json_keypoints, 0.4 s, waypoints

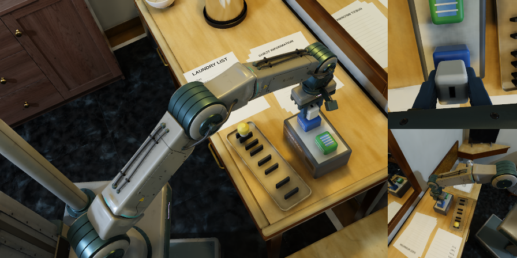R 597 391 160, 0 0 -100, -91 -41 0, 34. Camera 431 -236 1152, -15 51 -85, 99 1 -17
{"arm": {"points": [597.0, 390.6, 280.3, 621.4, 401.8, 160.2, 572.3, 379.9, 160.3]}}

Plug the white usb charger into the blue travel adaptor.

{"arm": {"points": [596.5, 390.6, 275.8, 605.7, 394.9, 155.8, 587.2, 386.6, 155.8]}}
